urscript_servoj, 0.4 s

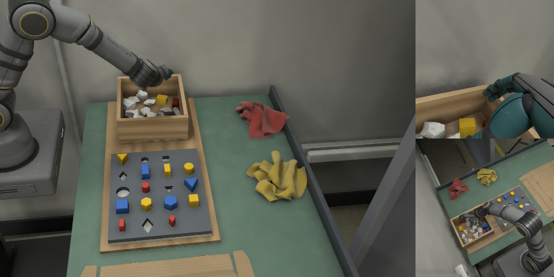R joints -5 25 9 112 -99 -38 99, 463 244 140, -23 48 -85, 80 59 12, 73, tips 13 -2 105, 18 84 105, 4 83 105. Torso joints 504. Base. Camera 421 -851 897, 15 72 -67, 99 -16 5
servoj([-0.0920, 0.4440, 0.1485, 1.9618, -1.7300, -0.6632, 1.7214])
rq_move(24)
set_thumb([0.013, -0.002, 0.105])
set_index([0.018, 0.084, 0.105])
set_middle([0.004, 0.083, 0.105])
set_torso([0.504])
set_base([0.000, 0.000, 0.0000])

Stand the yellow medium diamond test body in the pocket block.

servoj([-0.0516, 0.4561, 0.2205, 2.1685, -1.0284, -0.6735, 1.1817])
rq_move(115)
set_thumb([0.013, 0.011, 0.105])
set_index([0.018, 0.068, 0.105])
set_middle([0.004, 0.067, 0.105])
set_base([0.000, 0.000, 0.0001])
